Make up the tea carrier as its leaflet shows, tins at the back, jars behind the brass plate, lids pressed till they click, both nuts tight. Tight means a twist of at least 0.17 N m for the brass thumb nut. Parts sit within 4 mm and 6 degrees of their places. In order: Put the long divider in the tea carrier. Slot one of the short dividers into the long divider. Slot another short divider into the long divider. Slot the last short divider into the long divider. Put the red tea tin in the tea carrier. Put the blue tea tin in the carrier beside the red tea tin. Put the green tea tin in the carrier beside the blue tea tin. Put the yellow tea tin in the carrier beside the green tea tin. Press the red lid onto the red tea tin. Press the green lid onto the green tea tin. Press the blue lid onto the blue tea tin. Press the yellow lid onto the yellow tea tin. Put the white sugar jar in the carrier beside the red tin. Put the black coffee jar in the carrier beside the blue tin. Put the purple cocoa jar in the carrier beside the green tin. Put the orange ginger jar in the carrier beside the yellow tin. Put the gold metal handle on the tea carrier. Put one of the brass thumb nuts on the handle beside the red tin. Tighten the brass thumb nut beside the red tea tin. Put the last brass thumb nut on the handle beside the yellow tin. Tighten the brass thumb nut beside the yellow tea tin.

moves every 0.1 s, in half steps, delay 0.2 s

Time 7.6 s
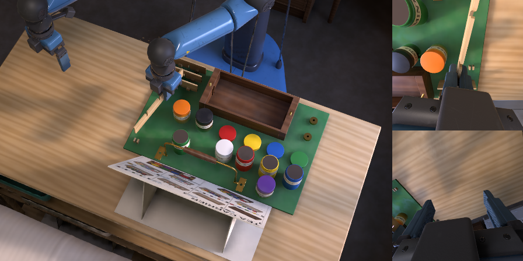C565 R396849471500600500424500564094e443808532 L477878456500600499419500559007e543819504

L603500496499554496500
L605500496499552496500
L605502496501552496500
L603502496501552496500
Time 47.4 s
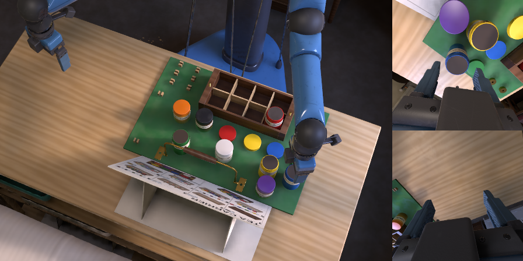C565 R396849471500600500424500564094e443808532 L568877397500600500487500599064e570812477

L501542502
L500548500
L500540500
L500528500
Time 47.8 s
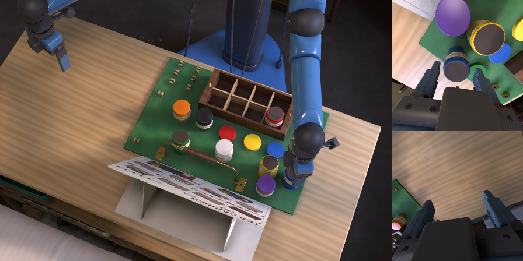C565 R396849471500600500424500564094e443808532 L569885397500600500487500599064e570812476

L501514502
hold
hold
L500500500500500500474
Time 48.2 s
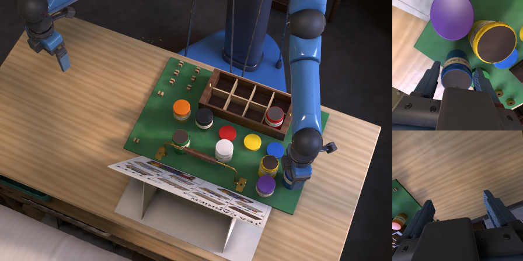C565 R396849471500600500424500564094e443808532 L569890397500600500487500599064e570811475

hold
hold
hold
hold
hold
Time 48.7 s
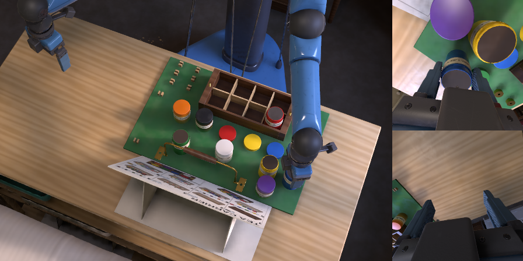C565 R396849471500600500424500564094e443808532 L569890397500600500487500599050e570811475

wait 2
L500478500
L501454502
L498428507
L492410517
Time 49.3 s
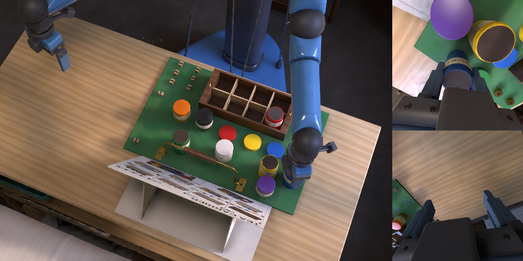C565 R396849471500600500424500564094e443808532 L569888397500600500487500599049e570811475

L483410536
L472422556
L461446577
L456468589
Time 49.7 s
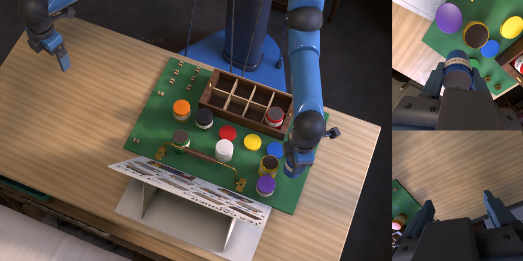C565 R396849471500600500424500564094e443808532 L567871401500600499487501599049e570815482

L454486596
L453496598
L451500599
L452502596
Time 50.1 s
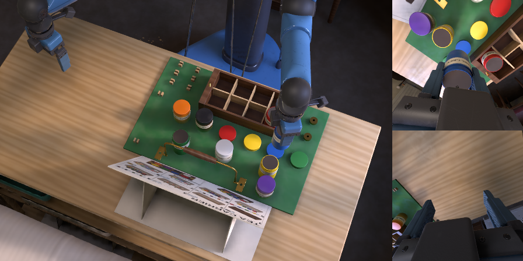C565 R396849471500600500424500564094e443808532 L557862420500600499487501599049e568822497

L455504591
L460512582
L472534556
L485552529
